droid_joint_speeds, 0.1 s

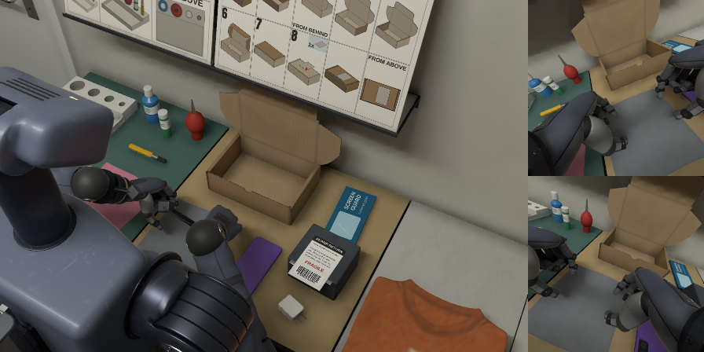R joints 7 15 -48 125 -3 -80 60, 388 20 57, 0 36 -93, 100 0 0, 21, tips 15 21 124, 16 70 125, 6 44 73, -10 40 65, -22 39 58. L joints 16 56 -54 133 15 -58 79, 389 135 53, 0 -36 -93, -100 0 0, 24, tips 15 -19 124, 15 -73 125, 6 -43 73, -10 -40 65, -21 -39 59. Torso joints 729. Base. Camera -189 -482 1135, 56 34 -76, 50 -87 -2

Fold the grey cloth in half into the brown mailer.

[-0.04, -0.01, -0.03, -0.15, -0.06, 0.17, 0.03, 0.69, 0.000, 0.000, 0.000, 0.000, 0.000, 0.000, 0.000, 0.010, -0.001, 0.010, 0.000, -0.001, -0.011, 0.000, -0.001, -0.07, -0.07, -0.03, -0.10, -0.12, 0.07, 0.01, 0.69, 0.000, 0.000, 0.000, 0.000, 0.000, 0.000, 0.000, 0.000, 0.000, 0.000, 0.000, 0.000, 0.000, 0.000, 0.000, 0.000, 0.000, 0.000, 0.00]
